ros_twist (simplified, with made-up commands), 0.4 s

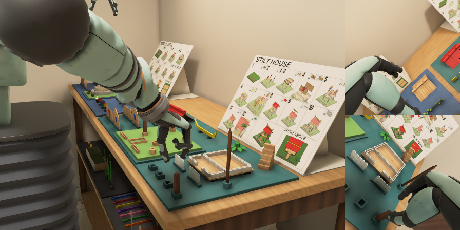R 353 -308 104, 1 -1 -100, 100 0 1, 15, tips 13 20 105, 13 59 105, 5 37 62. L 375 416 410, 0 0 -100, -100 0 0, 81, tips 13 10 103, 18 -89 104, 3 -90 105. Base. Camera 77 -902 388, 40 87 -28, 91 -41 0

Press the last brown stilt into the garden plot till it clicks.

right_twist: {linear: {x: -0.005, y: -0.022, z: -0.073}, angular: {x: 0.01, y: 0.02, z: 0.00}}
right_gripper: {position: 0.015}
right_thumb: {thumb_x: 0.000, thumb_y: 0.000, thumb_z: 0.000}
right_index: {index_x: 0.000, index_y: 0.000, index_z: 0.000}
right_middle: {middle_x: 0.000, middle_y: 0.000, middle_z: 0.000}
left_twist: {linear: {x: 0.000, y: 0.000, z: 0.000}, angular: {x: 0.00, y: 0.00, z: 0.00}}
left_gripper: {position: 0.081}
left_thumb: {thumb_x: 0.000, thumb_y: 0.000, thumb_z: 0.000}
left_index: {index_x: 0.000, index_y: 0.000, index_z: 0.000}
left_middle: {middle_x: 0.000, middle_y: 0.000, middle_z: 0.000}
cmd_vel: {linear: {x: 0.000, y: 0.000}, angular: {z: 0.000}}
